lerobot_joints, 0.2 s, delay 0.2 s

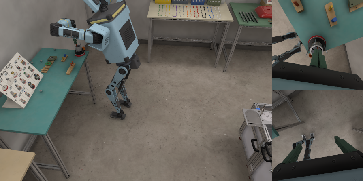R joints -11 117 19 135 98 -64 54, 330 -332 992, 0 1 -100, 0 -100 -1, 110. L joints 121 20 -109 106 -82 73 -32, 426 55 970, 0 1 -100, 91 -42 0, 2. Torso joints 467. Base. Camera -827 1626 2107, 25 -67 -70, -94 -34 -2
{"right_j1.pos": -11.2, "right_j2.pos": 117.0, "right_j3.pos": 18.9, "right_j4.pos": 135.1, "right_j5.pos": 98.4, "right_j6.pos": -63.9, "right_j7.pos": 54.4, "right_grip.pos": 100, "left_j1.pos": 121.3, "left_j2.pos": 20.4, "left_j3.pos": -109.4, "left_j4.pos": 105.9, "left_j5.pos": -82.4, "left_j6.pos": 73.0, "left_j7.pos": -32.3, "left_grip.pos": 2, "t1.pos": 466.7, "forward.pos": 0.0, "left.pos": 0.0, "turn_left.pos": 0.0}

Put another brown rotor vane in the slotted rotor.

{"right_j1.pos": -11.1, "right_j2.pos": 116.9, "right_j3.pos": 18.8, "right_j4.pos": 135.1, "right_j5.pos": 98.4, "right_j6.pos": -63.9, "right_j7.pos": 54.4, "right_grip.pos": 100, "left_j1.pos": 120.3, "left_j2.pos": 20.0, "left_j3.pos": -110.0, "left_j4.pos": 105.6, "left_j5.pos": -83.4, "left_j6.pos": 72.3, "left_j7.pos": -32.0, "left_grip.pos": 0, "t1.pos": 466.7, "forward.pos": 0.0, "left.pos": 0.0, "turn_left.pos": 0.0}
